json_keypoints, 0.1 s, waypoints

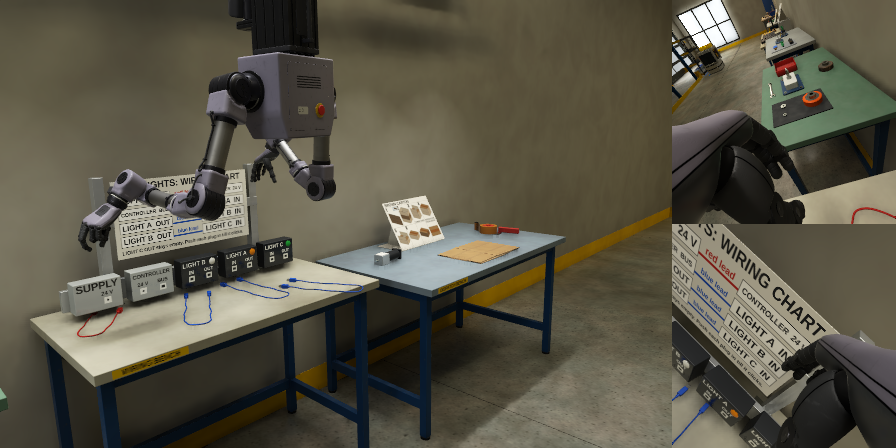R 385 -270 445, 0 0 -100, 100 0 0, 96, tips 15 -12 123, 26 105 124, 5 106 125, -16 106 122, -40 102 103. L 410 492 319, 25 0 -97, 0 -100 0, 32, tips 15 -23 124, 23 -70 125, 5 -70 125, -11 -40 66, -27 -38 60. Base. Camera -1147 1370 677, 57 -80 -19, -82 -57 -3
{"right": {"points": [384.7, -270.8, 565.0, 326.9, -270.5, 444.9, 442.9, -270.4, 445.1], "thumb": [15.0, -12.1, 123.0], "index": [25.9, 105.5, 124.4], "middle": [5.0, 106.4, 125.3], "ring": [-16.1, 106.2, 121.7], "little": [-39.7, 102.0, 103.2]}, "left": {"points": [379.5, 492.1, 435.4, 410.0, 466.4, 319.3, 409.9, 518.3, 319.4], "thumb": [14.9, -23.3, 124.1], "index": [22.6, -70.2, 125.3], "middle": [5.0, -70.0, 125.3], "ring": [-11.3, -39.9, 66.2], "little": [-27.0, -37.6, 59.6]}, "base": [0.0, 0.0, 0.000]}

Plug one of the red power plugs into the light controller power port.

{"right": {"points": [384.5, -270.1, 564.6, 326.5, -270.0, 444.6, 442.5, -270.0, 444.6], "thumb": [15.0, -12.0, 123.1], "index": [25.9, 105.4, 124.4], "ring": [-16.1, 106.2, 121.8]}, "left": {"points": [378.5, 493.5, 435.2, 409.3, 467.2, 319.3, 409.4, 519.2, 319.2], "thumb": [15.4, -22.1, 124.2], "index": [22.5, -70.5, 125.1], "middle": [5.0, -70.2, 125.3], "ring": [-11.2, -39.9, 66.2], "little": [-26.7, -37.6, 59.8]}, "base": [15.1, -49.9, -0.186]}
